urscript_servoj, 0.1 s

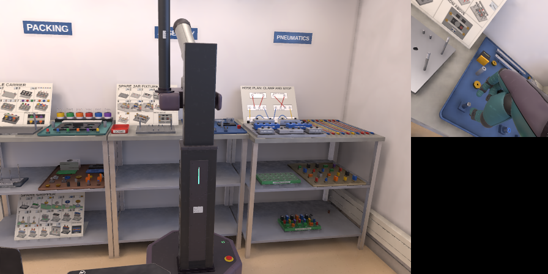R joints -9 54 -20 136 159 48 -159, 402 -32 80, 0 0 -100, 100 1 0, 14, tips 15 26 124, 15 67 125, 6 43 74, -10 40 66, -21 39 60. Torso joints 838. Base. Camera -1489 186 472, 96 -15 -25, -15 -99 3
servoj([-0.1601, 0.9377, -0.3561, 2.3684, 2.7789, 0.8429, -2.7692])
rq_move(218)
set_thumb([0.015, 0.026, 0.124])
set_index([0.015, 0.067, 0.125])
set_middle([0.006, 0.043, 0.074])
set_ring([-0.010, 0.040, 0.066])
set_little([-0.021, 0.039, 0.060])
set_torso([0.838])
set_base([0.000, 0.000, 0.0000])

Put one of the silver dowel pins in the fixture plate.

servoj([-0.1992, 1.0372, -0.3772, 2.3319, 2.8026, 0.9011, -2.7328])
set_thumb([0.015, 0.027, 0.125])
set_index([0.015, 0.068, 0.126])
set_middle([0.006, 0.043, 0.075])
set_base([0.000, 0.000, 0.0001])
